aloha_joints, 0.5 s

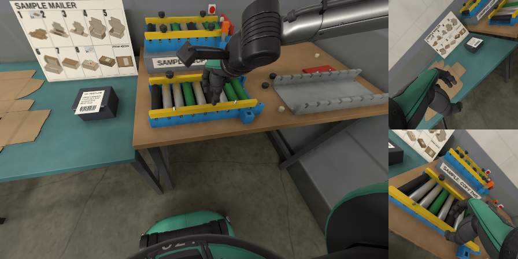R joints -37 129 54 133 70 -64 82, 459 -126 969, 2 -1 -100, 100 5 2, 40, tips 15 19 124, 24 74 125, 6 74 125, -10 41 66, -21 39 59. L joints 141 123 -86 108 97 -100 -23, 274 560 1062, 1 0 -100, -98 19 -1, 46, tips 15 -16 124, 24 -78 126, 7 -77 125, -10 -40 66, -22 -39 59. Torso joints 205. Base. Head -10 45. Camera 152 -13 1242, 57 -12 -82, -17 -98 3
[2.469, 2.142, -1.492, 1.883, 1.691, -1.752, -0.395, 0.48, 0.015, -0.016, 0.124, 0.024, -0.078, 0.126, 0.007, -0.077, 0.125, -0.010, -0.040, 0.066, -0.022, -0.039, 0.059, -0.642, 2.249, 0.947, 2.316, 1.219, -1.114, 1.436, 0.42, 0.015, 0.019, 0.124, 0.024, 0.074, 0.125, 0.006, 0.074, 0.125, -0.010, 0.041, 0.066, -0.021, 0.039, 0.059, 0.205, 0.000, 0.000, 0.000, -0.174, 0.784]

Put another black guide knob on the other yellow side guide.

[2.469, 2.142, -1.492, 1.884, 1.691, -1.752, -0.395, 0.48, 0.015, -0.017, 0.124, 0.024, -0.078, 0.126, 0.007, -0.077, 0.125, -0.010, -0.040, 0.066, -0.021, -0.039, 0.059, -0.558, 2.073, 0.928, 2.303, 1.353, -1.084, 1.134, 0.42, 0.015, 0.019, 0.125, 0.024, 0.074, 0.125, 0.006, 0.074, 0.125, -0.010, 0.041, 0.066, -0.021, 0.039, 0.059, 0.205, 0.000, 0.000, 0.000, -0.177, 0.784]
